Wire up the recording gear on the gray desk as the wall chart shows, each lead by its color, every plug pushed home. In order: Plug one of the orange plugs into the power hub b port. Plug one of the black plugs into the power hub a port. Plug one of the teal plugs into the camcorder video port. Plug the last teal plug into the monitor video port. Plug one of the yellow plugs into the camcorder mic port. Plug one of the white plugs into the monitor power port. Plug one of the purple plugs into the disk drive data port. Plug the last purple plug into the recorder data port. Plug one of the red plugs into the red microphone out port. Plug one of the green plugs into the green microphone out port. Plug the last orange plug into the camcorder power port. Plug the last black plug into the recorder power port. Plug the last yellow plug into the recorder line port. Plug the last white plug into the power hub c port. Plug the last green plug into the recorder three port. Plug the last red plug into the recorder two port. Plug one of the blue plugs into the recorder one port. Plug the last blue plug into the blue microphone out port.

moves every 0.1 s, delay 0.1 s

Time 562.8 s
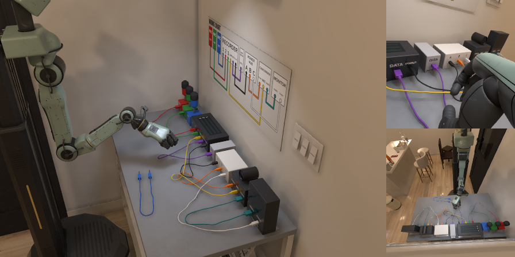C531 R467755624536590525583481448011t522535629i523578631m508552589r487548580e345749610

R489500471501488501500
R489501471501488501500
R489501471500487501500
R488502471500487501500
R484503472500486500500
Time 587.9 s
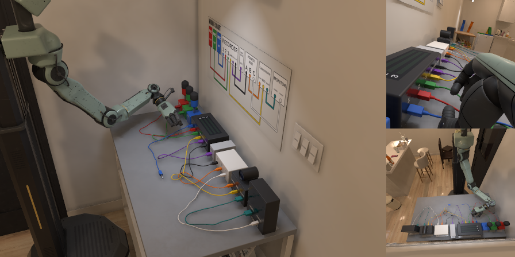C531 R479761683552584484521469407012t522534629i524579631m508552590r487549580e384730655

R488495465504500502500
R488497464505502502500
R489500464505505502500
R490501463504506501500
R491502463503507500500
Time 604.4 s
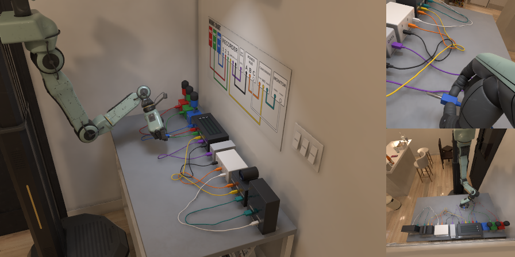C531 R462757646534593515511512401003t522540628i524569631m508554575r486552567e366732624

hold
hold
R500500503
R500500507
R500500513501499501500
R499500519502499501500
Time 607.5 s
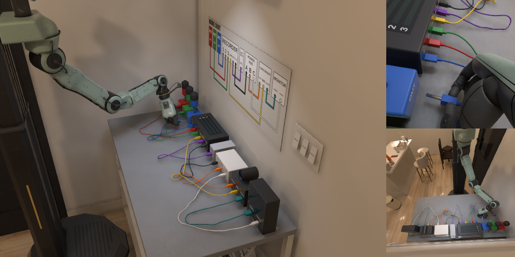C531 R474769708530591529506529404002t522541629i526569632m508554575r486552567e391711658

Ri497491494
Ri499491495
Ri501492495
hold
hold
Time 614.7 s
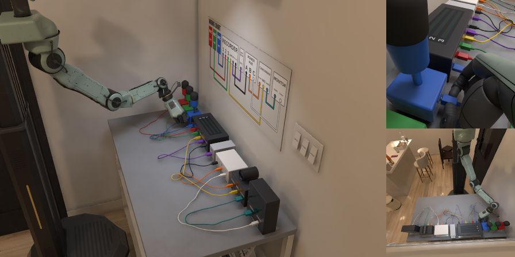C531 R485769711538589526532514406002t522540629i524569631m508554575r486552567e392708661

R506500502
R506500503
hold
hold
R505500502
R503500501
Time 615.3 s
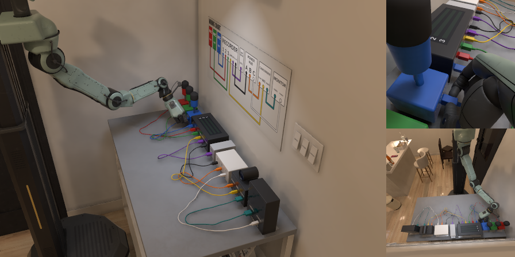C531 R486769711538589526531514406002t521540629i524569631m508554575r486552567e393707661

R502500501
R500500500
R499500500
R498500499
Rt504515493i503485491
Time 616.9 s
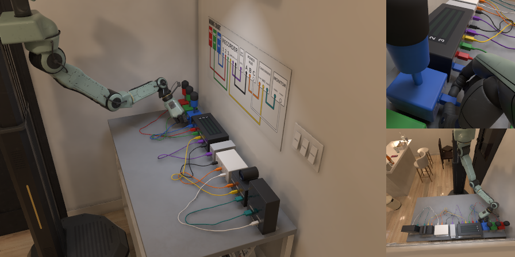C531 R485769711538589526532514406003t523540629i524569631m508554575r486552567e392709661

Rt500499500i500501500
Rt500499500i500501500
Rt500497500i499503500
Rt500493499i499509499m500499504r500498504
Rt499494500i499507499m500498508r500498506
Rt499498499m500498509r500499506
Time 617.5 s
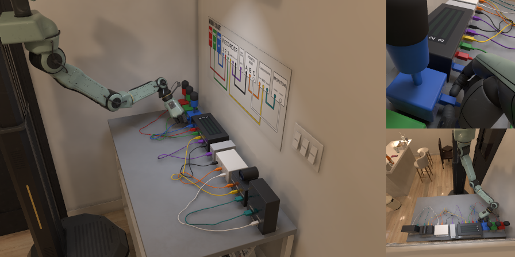C531 R485769711538589526532514406012t523533629i523576631m508553578r487551569e392709660

Rt499502500m500499508r500499507
Rt500503500m500500506r500499506
Rr500498505
Rm500501502r500499503
hold
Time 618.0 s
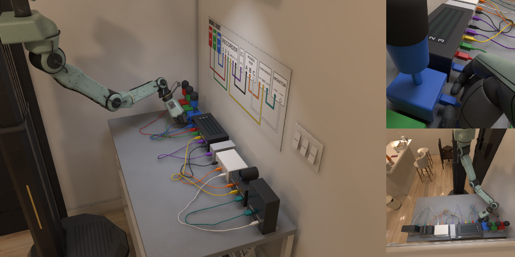C531 R485769711538589526532514406012t522535629i523578631m508552589r487548579e392709660

R499499500
R498497499m500500501
R496494498
R493489496
R490484494
R487481492
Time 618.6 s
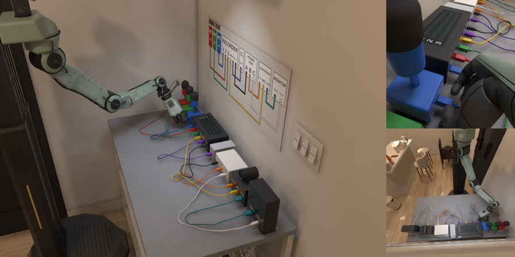C531 R484767710538589526532514406011t522535629i523578631m508552590r487548580e390711659

R485481491
R485482492
R487485493
R491489495
R495493497
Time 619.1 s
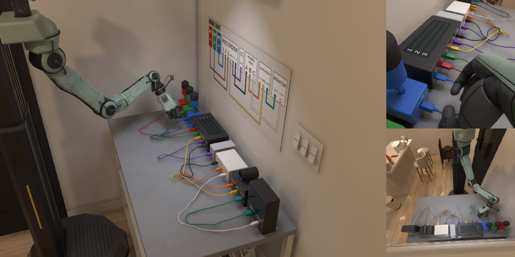C531 R476757706538589526532514406011t522535629i523578631m508552590r487548580e384717654

R498497499
R499500500
hold
hold
R498498498500498500500t500498500i500502500
R496496495500496500500t500494500i500505500
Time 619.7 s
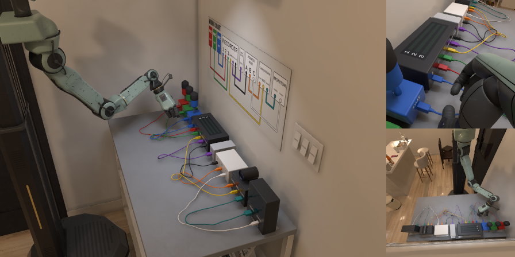C531 R474754705538589526532514406011t522535629i523578631m508552590r487548580e383717654

R492493490500494499500t500491501i499508500
R488490486500492498500t499489501i498510500
R485488483500490498500t498489506i498510506
R485486481500488498500t497489511i498509510
R484486480499488498500t497490515i498510516
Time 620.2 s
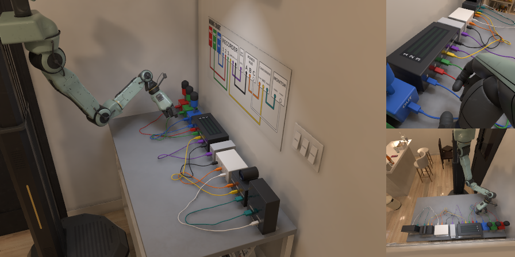C531 R468750699536588531544513411030t522523631i521590632m508552590r487548580e377724645

R484486480499488498500t499492512i499510513
R484486480500488498500t502490508
R484487480500488499500t502491503i500510502
R484487481499488499500t500489501i500511500
R484486481499489498500t500488500i500512500
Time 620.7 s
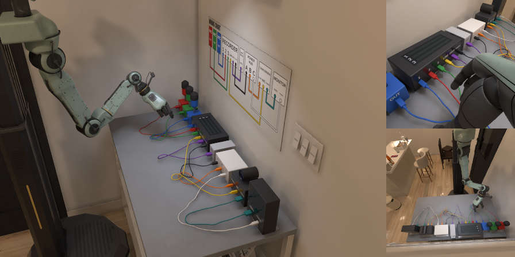C531 R459742688530587538565511424054t521506649i520605650m508552590r487548580e366731632

R484486480500489498500t500488500i500508500
R484486481500488498500t499488499i500510499
R486487483500489498500t499492499i500508499
R488489485500491499500
R491493489500494500500
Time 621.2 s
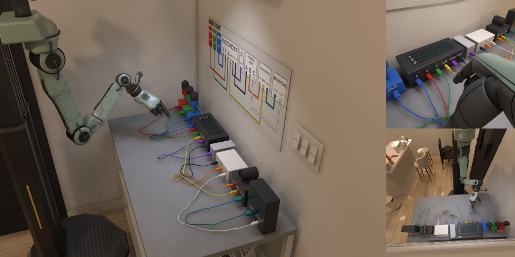C531 R450734678525586544580507441081t519488648i519624649m508552590r487548580e357734621

R495496494500496500500
R498498498
hold
hold
hold
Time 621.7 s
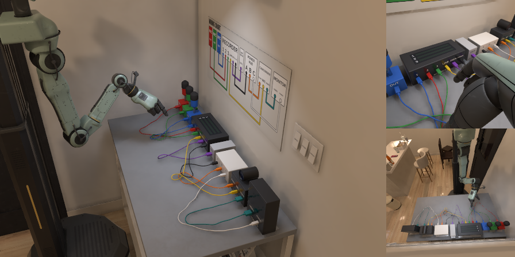C531 R447731675522586546584507446083t519487647i519625648m508552590r487548580e355734618

hold
hold
hold
hold
hold
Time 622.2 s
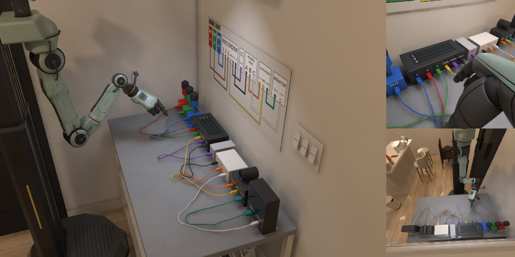C531 R447731675522586546584507446083t519487647i519625648m508552590r487548580e355734618

hold
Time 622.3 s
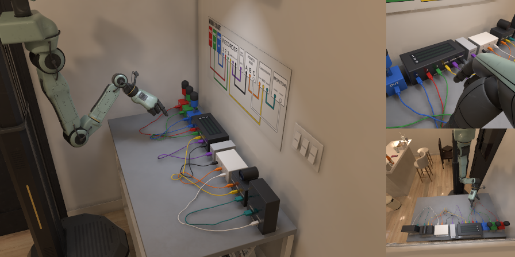C531 R447731675522586546584507446083t519487647i519625648m508552590r487548580e355734618

hold
hold
hold
hold
hold
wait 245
done
